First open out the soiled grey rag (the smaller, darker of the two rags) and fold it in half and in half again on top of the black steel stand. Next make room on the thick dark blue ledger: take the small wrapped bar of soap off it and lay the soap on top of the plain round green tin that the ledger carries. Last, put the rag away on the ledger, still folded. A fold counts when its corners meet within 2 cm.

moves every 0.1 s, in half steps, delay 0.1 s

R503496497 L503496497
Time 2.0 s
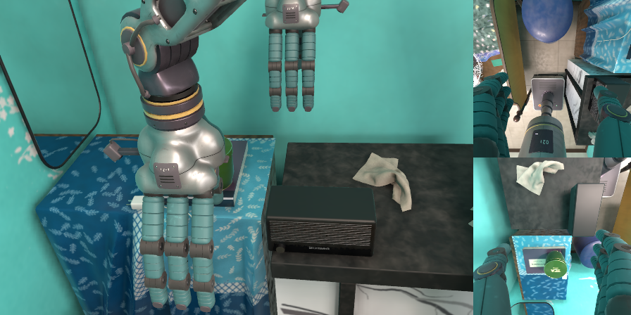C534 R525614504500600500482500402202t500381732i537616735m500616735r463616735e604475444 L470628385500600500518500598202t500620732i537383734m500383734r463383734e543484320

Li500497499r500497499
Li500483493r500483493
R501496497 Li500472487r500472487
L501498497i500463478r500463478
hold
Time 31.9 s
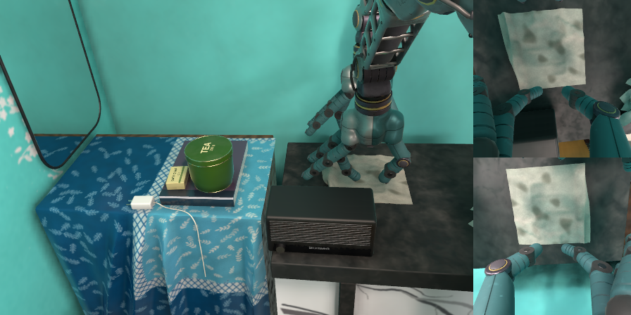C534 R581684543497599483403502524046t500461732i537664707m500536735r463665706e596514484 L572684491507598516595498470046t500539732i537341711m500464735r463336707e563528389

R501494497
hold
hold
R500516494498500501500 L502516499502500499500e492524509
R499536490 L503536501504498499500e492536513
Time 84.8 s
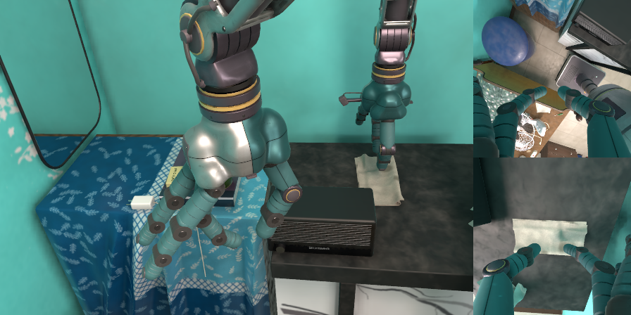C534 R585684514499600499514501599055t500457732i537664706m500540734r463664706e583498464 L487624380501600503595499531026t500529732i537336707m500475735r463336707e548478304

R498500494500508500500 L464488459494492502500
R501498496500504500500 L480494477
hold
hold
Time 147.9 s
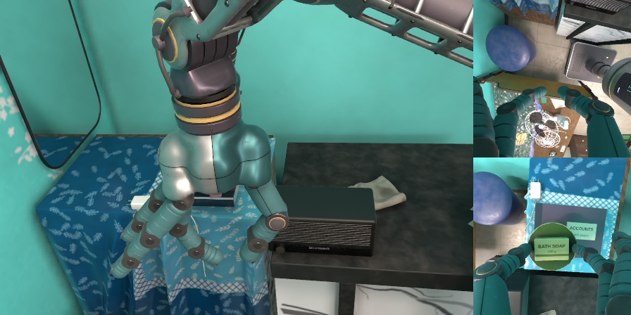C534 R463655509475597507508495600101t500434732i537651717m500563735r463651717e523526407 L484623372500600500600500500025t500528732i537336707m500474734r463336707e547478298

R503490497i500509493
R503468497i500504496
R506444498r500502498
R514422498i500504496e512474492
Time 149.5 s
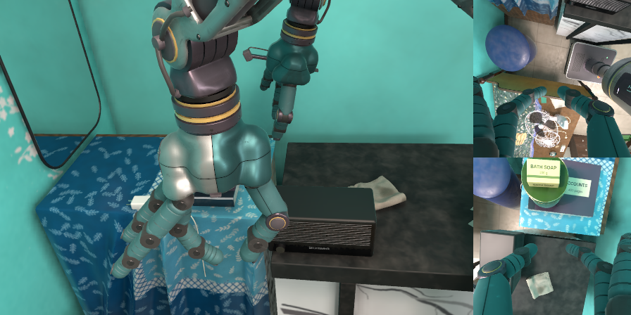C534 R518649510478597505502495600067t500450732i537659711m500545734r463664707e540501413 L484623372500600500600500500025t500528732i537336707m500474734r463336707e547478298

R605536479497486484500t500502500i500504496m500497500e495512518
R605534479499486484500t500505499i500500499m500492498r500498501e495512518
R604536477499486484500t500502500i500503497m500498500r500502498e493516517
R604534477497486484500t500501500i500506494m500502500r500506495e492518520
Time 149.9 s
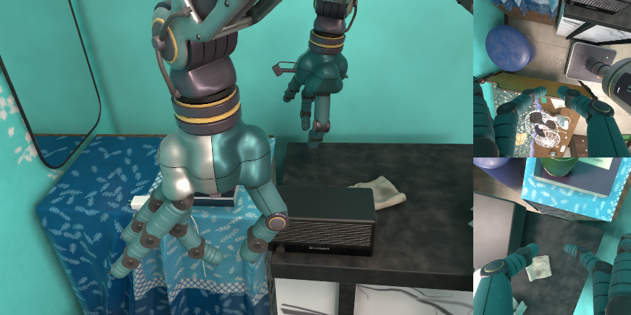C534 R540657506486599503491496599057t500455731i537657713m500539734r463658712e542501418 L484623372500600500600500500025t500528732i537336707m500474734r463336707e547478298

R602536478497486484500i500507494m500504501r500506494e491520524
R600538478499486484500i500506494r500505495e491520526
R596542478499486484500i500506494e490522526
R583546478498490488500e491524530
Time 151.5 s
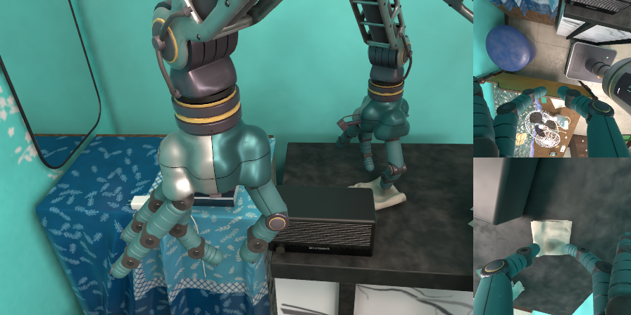C534 R578685494500600499476501597059t500455732i537657713m500542734r463664706e545509438 L484623372500600500600500500025t500528732i537336707m500474734r463336707e547478298

Ri500507494
R501498497
hold
Ri500503497
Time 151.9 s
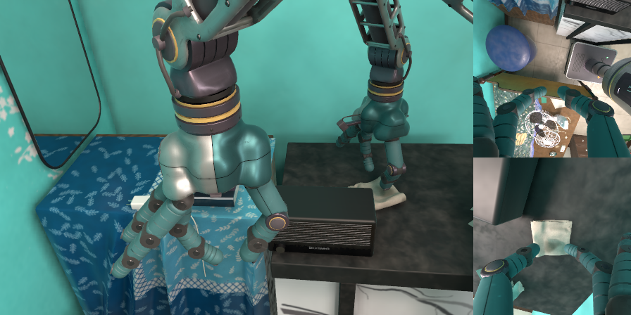C534 R578685494500600499476501597059t500455732i537661710m500542734r463664706e545509438 L484623372500600500600500500025t500528732i537336707m500474734r463336707e547478298

hold
R503508497i500502498
R503528497i500504496
R504542499
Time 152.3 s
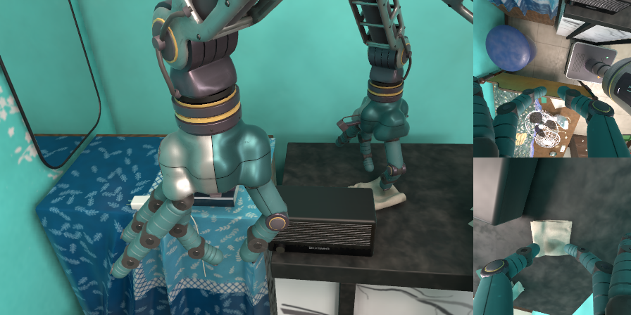C534 R578686494500600499476501597059t500455732i537661710m500542734r463664706e545509438 L484623372500600500600500500025t500528732i537336707m500474734r463336707e547478298

R504546501e484544528
R504538499e486538523
R503526495e493526517
R503516497i500505495
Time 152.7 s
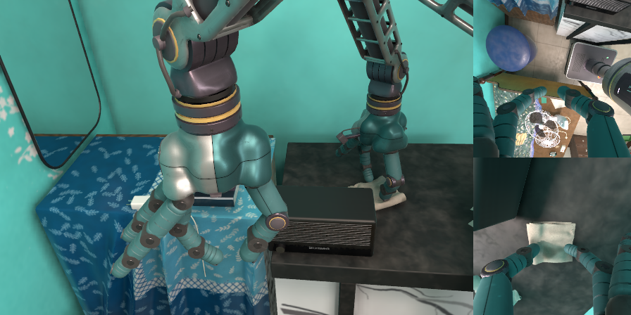C534 R579697495501600499476501597059t500455732i537661710m500542734r463664706e542518445 L484624372500600500600500500025t500528732i537336707m500474734r463336707e547478298

R503512497
R501508497
hold
R501502496
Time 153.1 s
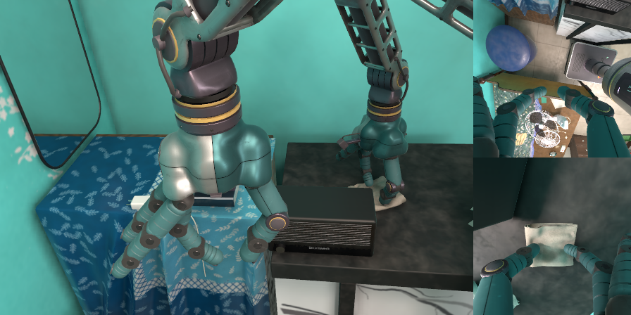C534 R579699495500600500476500597059t500455732i537661710m500542734r463664706e542519446 L484623372500600500600500500025t500528732i537336707m500474734r463336707e547478298

hold
Rm500502501
hold
R501504497i500503497
Rt500504501m500497501
Rm500496501
R501504496t500504500
Rt500505500m500496501
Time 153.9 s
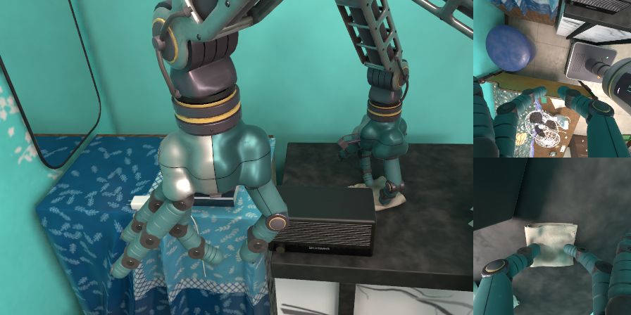C534 R579699495500600500476500597055t500457732i537659711m500540734r463664706e542519446 L484623372500600500600500500025t500528732i537336707m500474734r463336707e547478298

Rt500506500m500496501
Rm500496500
Rt500505500m500495500
Rt500505500m500496500
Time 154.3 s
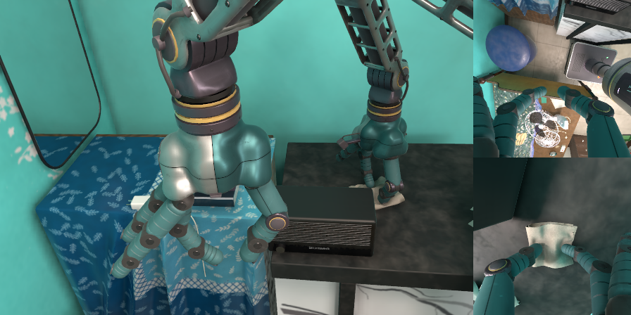C534 R579699495500600500476500597044t500462732i537659711m500535734r463664706e542519446 L484623372500600500600500500025t500528732i537336707m500474734r463336707e547478299

R501504497t500505500m500496500
Rt500505500m500497501
Rt500504500m500497501
Rt500504501m500497501
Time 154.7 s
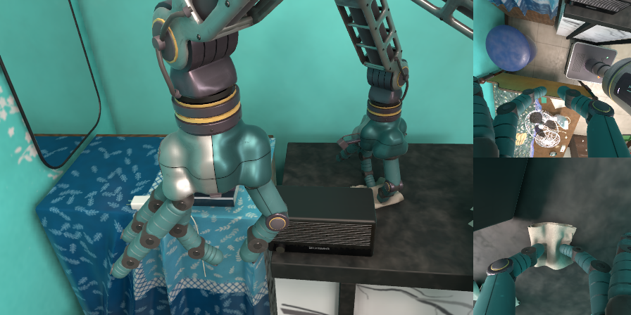C534 R579699494500600499476501597035t500467731i537659711m500530734r463664706e542519446 L484623372500600500600500500025t500528732i537336707m500474734r463336707e547478299

Rt500504501m500496501
Rt500504500
Rt500505500m500496500
Rt500505500m500496500
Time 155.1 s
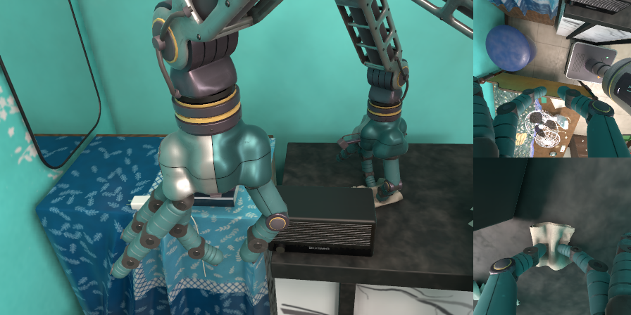C534 R579699495500600499476501597025t500472732i537659711m500525734r463664706e542519446 L484623372500600500600500500025t500528732i537336707m500474734r463336707e547478298

Rm500496500
Rt500504501m500496501
R501506497t500504501m500497501
Rm500496501
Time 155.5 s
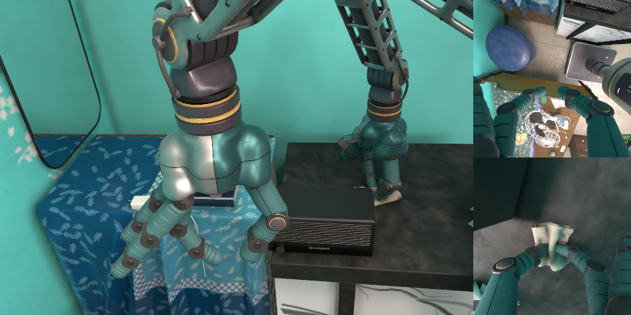C534 R579699494500600499476501597014t500477732i537659711m500520734r463664706e542519446 L484623372500600500600500500025t500528732i537336707m500474734r463336707e547478298

R499504498t500499500m500496500
Rm500496500
Rm500495500
hold
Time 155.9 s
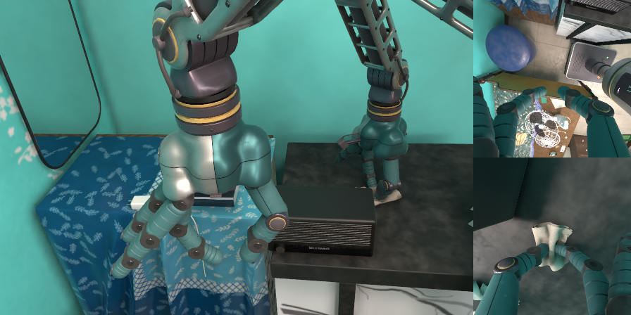C534 R579699495500600499476501597010t500478731i537659711m500516734r463664706e542519446 L484623372500600500600500500025t500528732i537336707m500474734r463336707e547478299

Rm500501500
R501504496t500506498i500503497m500492496r500496504
Rt500512496i500498502m500483493r500491508
Rt500515494i500493506m500477490r500490508
Ri500490507r500490508
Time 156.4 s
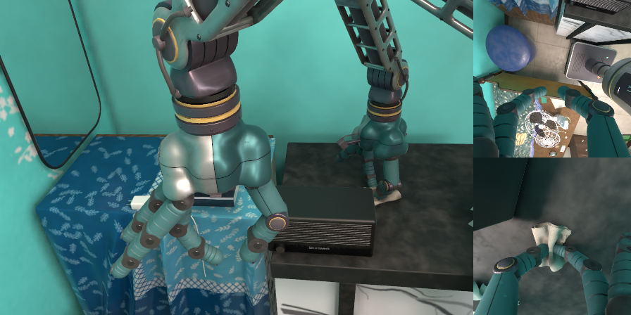C534 R579699494500600499476501597003t500480730i537656714m500511733r463659712e542519446 L484623372500600500600500500025t500528732i537336707m500474734r463336707e547478298

Ri500490507r500490508
Ri500493505r500490507
Ri500499500r500489507
Ri500502498r500489507
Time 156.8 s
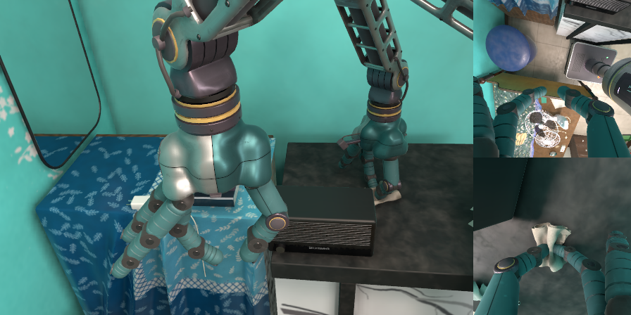C534 R579699494500600499476501597002t500480730i537640726m500511732r463646721e542519447 L484623372500600500600500500025t500528732i537336707m500474734r463336707e547478298

R501490497i500503498r500489506
R501472497r500489506
R501456497
R501446497r500493503
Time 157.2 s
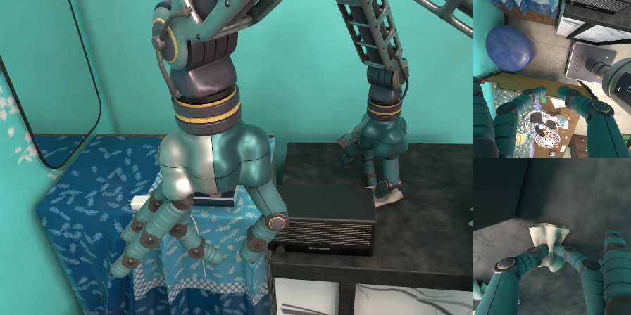C534 R579696495500600500476500597002t500480730i537638727m500511732r463632729e544515444 L484624372500600500600500500025t500528732i537336707m500474734r463336707e547478298

R498444501r500494503e500472466
R494444506499498498500i500503498r500494502e495480464
R486444515499492498500e492482463
R478440524499486498500e493484464
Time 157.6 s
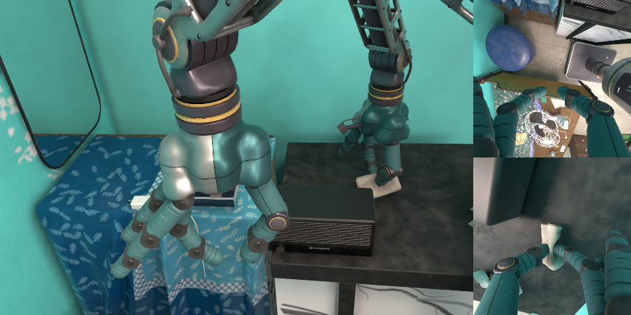C534 R578685495500600500475500597002t500480730i537639726m500511732r463625732e545508437 L484623372500600500600500500025t500528732i537336707m500474734r463336707e547478298

R472436532500482500500e491488465
R469436535498482501500
R471446534499484498500
R477458526499488498500
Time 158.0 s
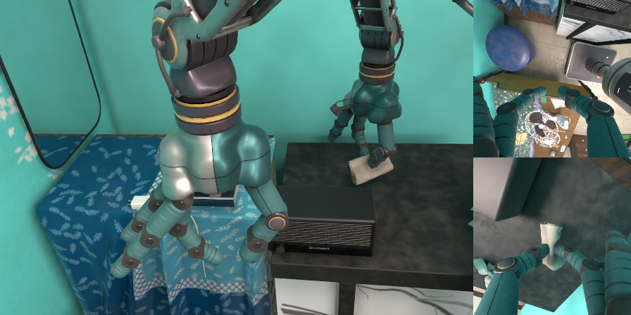C534 R573674501500600500465500594002t500480730i537639726m500511732r463624732e545504432 L484623372500600500600500500025t500528732i537336707m500474734r463336707e546478299

R486472515500492500500
hold
hold
hold
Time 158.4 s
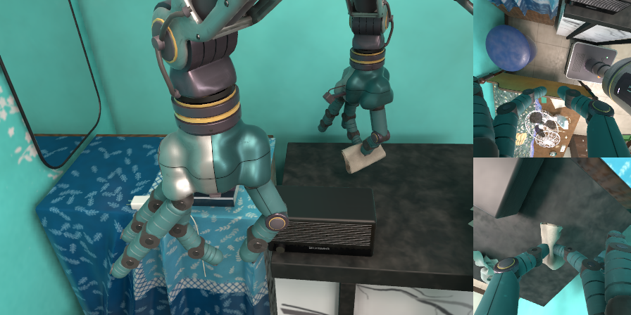C534 R569668506500600500459501591002t500480730i537639726m500511732r463624732e545503430 L484623372500600500600500500025t500528732i537336707m500474734r463336707e547478298

hold
hold
hold
R501496497
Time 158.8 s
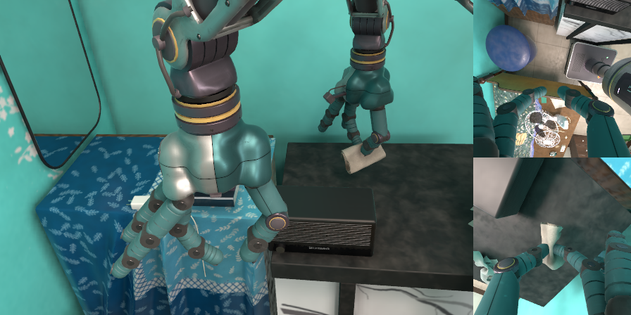C534 R569669506500600500459500591002t500480730i537639726m500511732r463624732e545503430 L484623372500600500600500500025t500528732i537336707m500474734r463336707e547478298

hold
hold
R501496497
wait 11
R482492508500492500500
R457490522500484500500
R430486537500474500500e473528496
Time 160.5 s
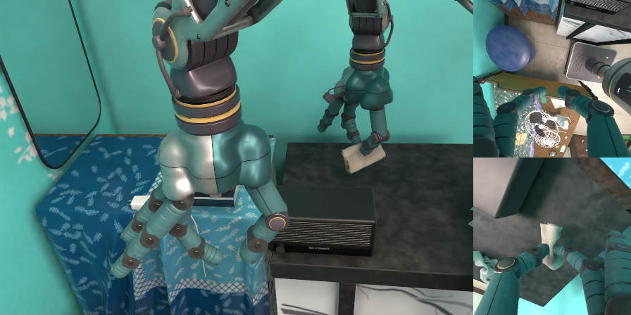C534 R567668507500600500456500590002t500480730i537639726m500511732r463624732e545504430 L484623372500600500600500500025t500528732i537336707m500474734r463336707e547478298

R415486544500468500500e470534499
R408484548500466500500e474534504
R406482549501466502500e480532509
R406482549503466501500
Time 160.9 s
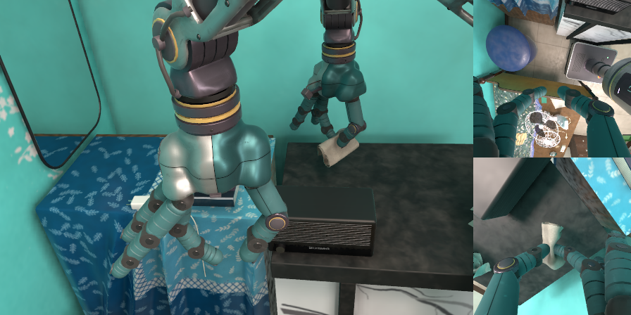C534 R549666517502600499437502578002t500480730i537639726m500511732r463624732e539511430 L483624372500600500600500500025t500528732i537336707m500474734r463336707e547478298

R407482551503464503500
R406482549503464503500e489532525
R406482549502466506500e487536525
R403486544502466506500
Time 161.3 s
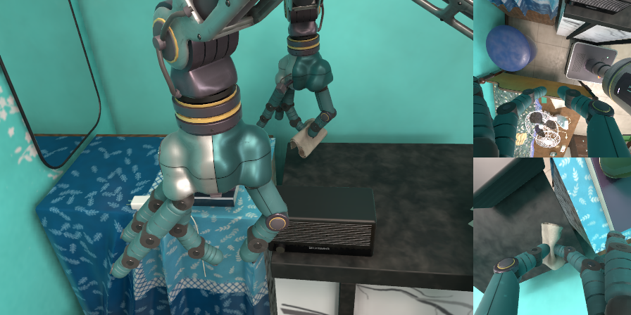C534 R529662528503600499419503559002t500480730i537639726m500511732r463624732e536518434 L484623372500600500600500500025t500528732i537336707m500474734r463336707e547478298

R400488542504466505500
R398492537503472503500e485548526
R399492532504480505500e481556525
R397496527504484505500e483558524
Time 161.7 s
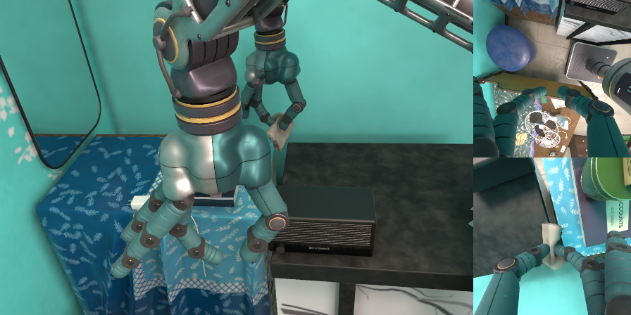C534 R508661537503600499408504540002t500480730i537639726m500511732r463624732e533529440 L484623372500600500600500500025t500528732i537336707m500474734r463336707e547478298

R394498523502486506500e488562527
R393500520502488506500e488570533
R394502517502488506500e490578535
R400504515502488508500
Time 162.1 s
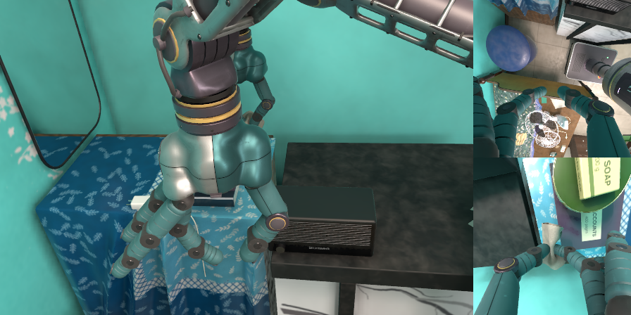C534 R486661542504600499405504530002t500480730i537639726m500511732r463624732e530544447 L484623372500600500600500500025t500528732i537336707m500474734r463336707e547478298

R408504515502488508500
R422508512502490508500
R436520510502492506500
R458536507
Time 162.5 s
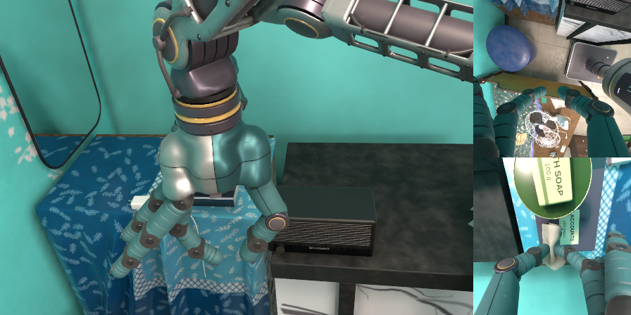C534 R468663545504600500403504522002t500480730i537639726m500511732r463624732e532561457 L484623372500600500600500500025t500528732i537336707m500474734r463336707e547478298

R482550504501498508500
R500550500
R508542498500500506500
R509532495
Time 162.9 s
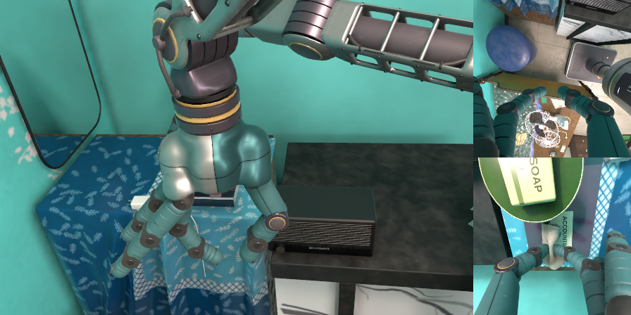C534 R464673546503600500402503521002t500480730i537639726m500511732r463624732e533568460 L484624372500600500600500500025t500528732i537336707m500474734r463336707e547478298

R510530497
R508530498
R505528496
R505520496
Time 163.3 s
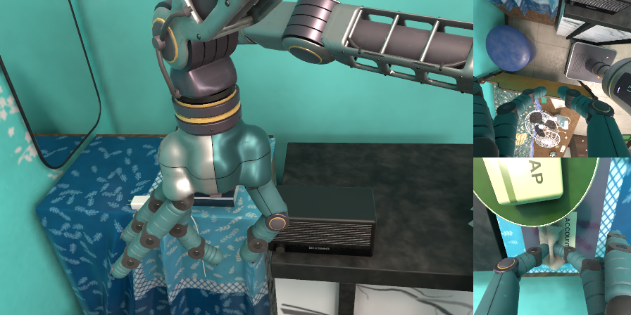C534 R465681546501600500402501521002t500481730i537639726m500511732r463624732e532571460 L484623372500600500600500500025t500528732i537336707m500474734r463336707e547478298

hold
hold
R503492495
hold
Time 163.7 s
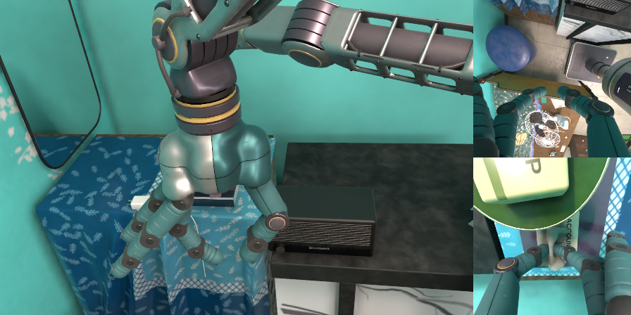C534 R465683546501600500402501521002t500481730i537639726m500511732r463624732e532571460 L484623372500600500600500500025t500528732i537336707m500474734r463336707e547478298

hold
hold
R504494494
hold
hold
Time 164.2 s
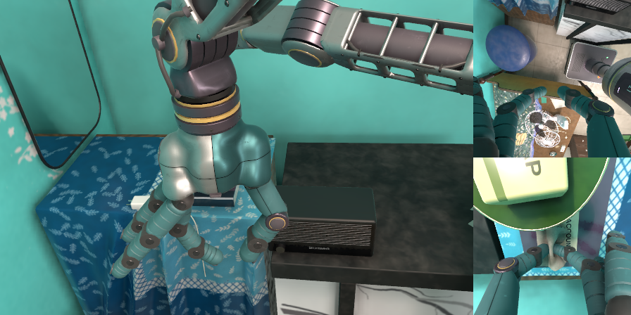C534 R465683546501600500402501521002t500481730i537639726m500511732r463624732e532571459 L484624372500600500600500500025t500528732i537336707m500474734r463336707e547478298

hold
Ri500504497
Rt500508497i500507495m500487494r500505498
Rt500493500i500513491m500506499r500521489
Rt500479502i500523483m500526502r500526486
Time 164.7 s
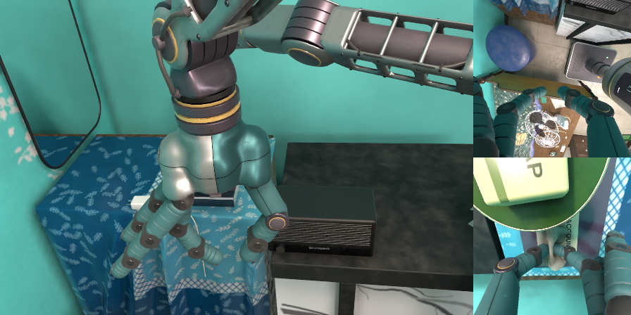C534 R465683546501600500402501521002t500480730i537639726m500511732r463627731e532571459 L484623372500600500600500500025t500528732i537336707m500474734r463336707e547478298

Rt500475502i500518486m500532503r500528482
Rt500479501i500509493m500526502r500522483
Rt500489500i500506494
Rm500504500
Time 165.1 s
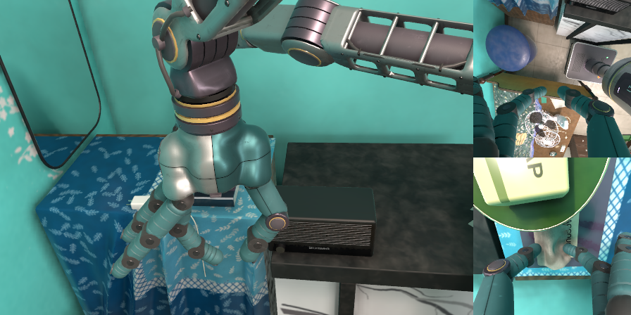C534 R465683546501600500402501521058t500456732i537656714m500542734r463661709e532571459 L484623372500600500600500500025t500528732i537336707m500474734r463336707e547478298

Rt500499500i500506494m500501500r500503498
Ri500511490
Ri500512489
hold
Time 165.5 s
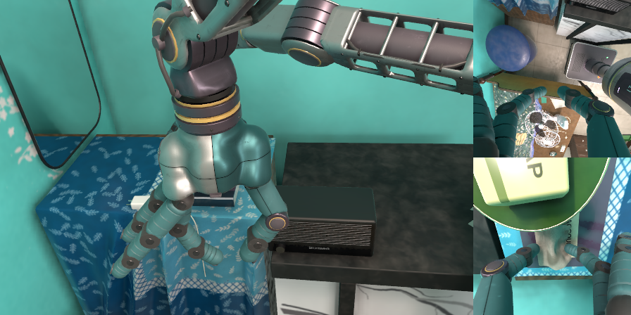C534 R465683546501600500402501521060t500455732i537659711m500543734r463665706e532571459 L484623372500600500600500500025t500528732i537336707m500474734r463336707e547478298

Ri500506494
Ri500506495
R505478496
R505456496
R505432496i500503497e501480497
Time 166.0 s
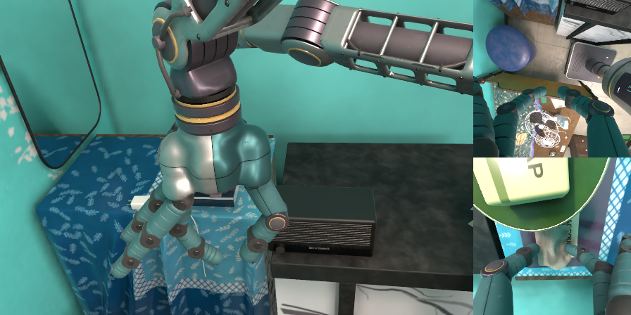C534 R465681546501600500402501521060t500455732i537663708m500543734r463664706e531568458 L484624372500600500600500500025t500528732i537336707m500474734r463336707e547478298

R507420496e503476495
R523420495500502500500e498460488
R545426490500504500500e495438477
R573438485499506498500i500504496e500418466
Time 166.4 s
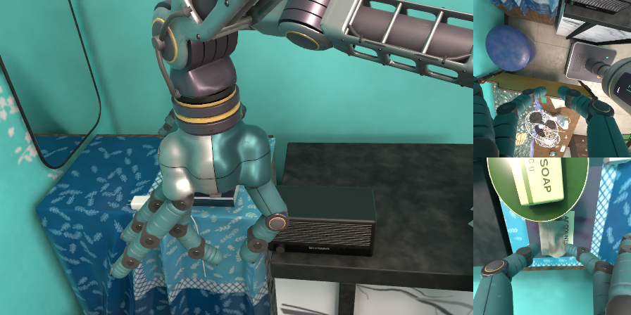C534 R468667546500600500402500522060t500455732i537661709m500543734r463664706e530554453 L484624372500600500600500500025t500528732i537336707m500474734r463336707e547478298

R593450481501508497500e502412461
R602460478501510497500e504422461
R604462477499510496500e510434467
R593466481499508496500e512450477
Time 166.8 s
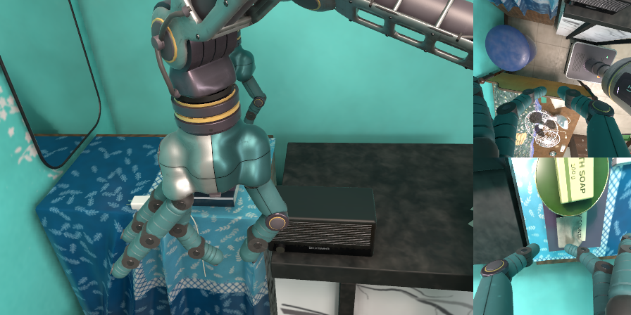C534 R484659542498600501404498526060t500455732i537661710m500543734r463664706e531537445 L484623372501600500600499500025t500528732i537336707m500474734r463336707e547478298

R571472486498506494500
R545482490
R519490494
hold
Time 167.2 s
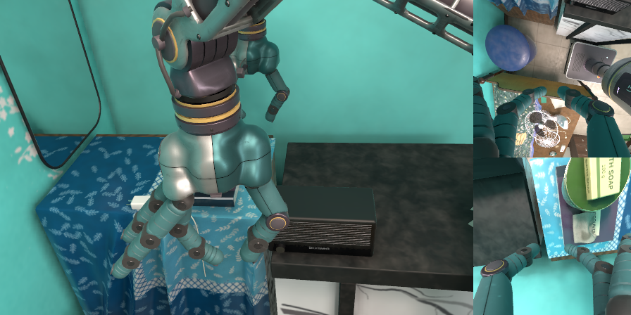C534 R499654539498600501405497531060t500455732i537661710m500543734r463664706e535525440 L484623372500600500600500500025t500528732i537336707m500474734r463336707e547478298

hold
hold
hold
R480500502501498502500t500497500m500503500
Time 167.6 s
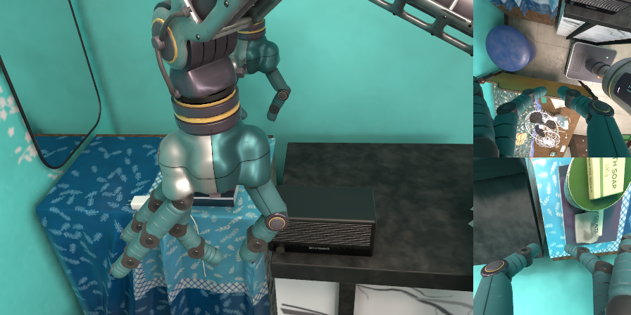C534 R499654539500600500405500531060t500455732i537661710m500543734r463664706e534526440 L484624372500600500600500500025t500528732i537336707m500474734r463336707e547478298

R454506506502496506500t500491500m500509500
R423514510503492510500t500486500i500505495m500514500
R408520515504492511500t500483500m500517500e485556524
R397522514504490513500t500482500m500517500e483566526
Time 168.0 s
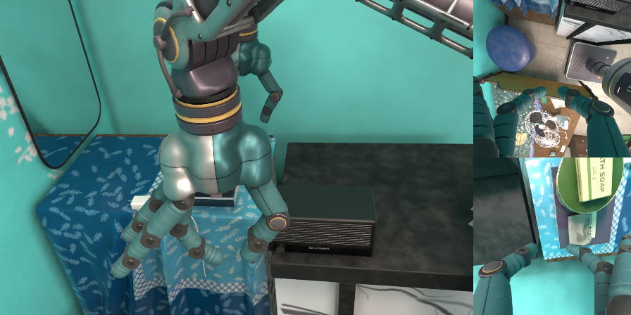C534 R488656541496600501404496527080t500445732i537661710m500553734r463664706e532533444 L484623372500600500600500500025t500528732i537336707m500474734r463336707e547478298

R398522516504490513500
R406524513505490515500
R418530512505492515500
R436540510
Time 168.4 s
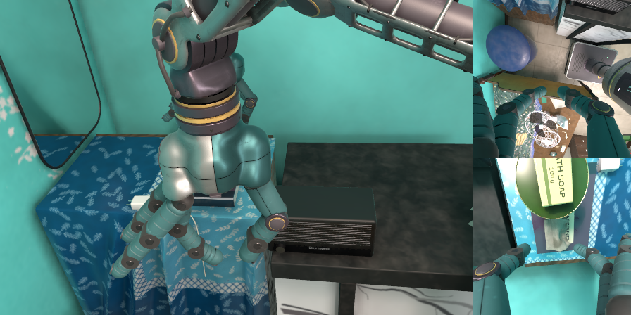C534 R467662545491600502403491520108t500431732i537661710m500567734r463664706e531548451 L484624372500600500600500500025t500528732i537336707m500474734r463336707e547478298

R452546507
R468546504
R480542502
R492536501
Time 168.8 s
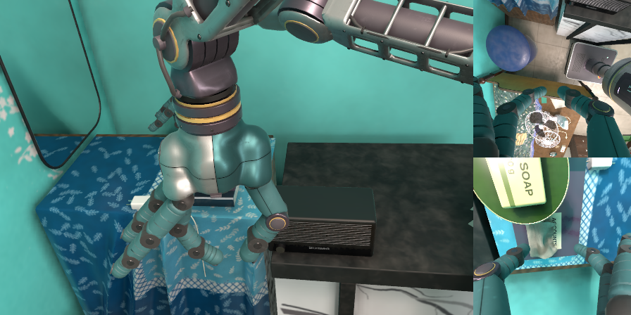C534 R457672547489599502403489519109t500430732i537661710m500567734r463664706e531560456 L484624372500600500600500500025t500528732i537336707m500474734r463336707e547478298

R499530498
R501526497
R503524497e496530501
R503514497
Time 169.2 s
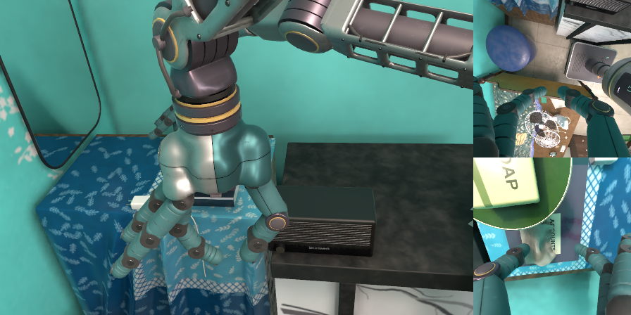C534 R456679547487599503403487519109t500430732i537661710m500567734r463664706e530564456 L484623372500600500600500500025t500528732i537336707m500474734r463336707e547478298

hold
hold
hold
hold
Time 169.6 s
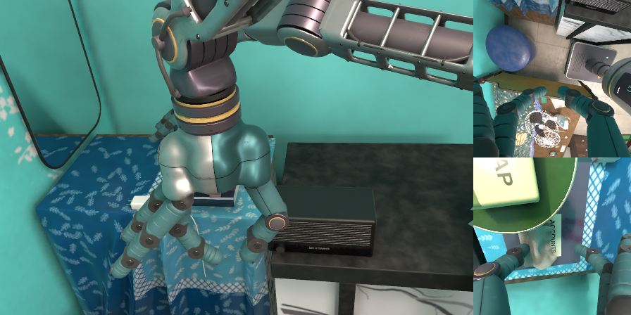C534 R456681547486599503403486519109t500430732i537661710m500567734r463664706e530564455 L484623372500600500600500500025t500528732i537336707m500474734r463336707e547478298

R501496497
R501498497
R503500497
hold
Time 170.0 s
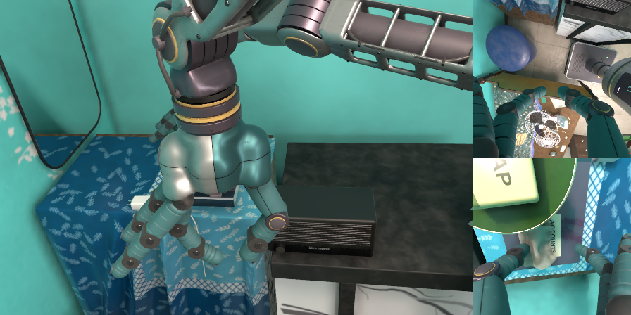C534 R456681547487599503403486519109t500430732i537661710m500567734r463664706e530564455 L484623372500600500600500500025t500528732i537336707m500474734r463336707e547478298

R505500496
R508500498
R513498496
R519496494t500499500
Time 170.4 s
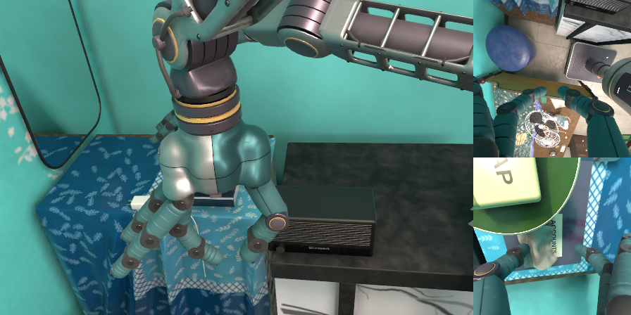C534 R457682547487599503403486519109t500430732i537661710m500567734r463664706e530564455 L484624372500600500600500500025t500528732i537336707m500474734r463336707e547478298

R523496493
R525496494
R525496492
R523498493
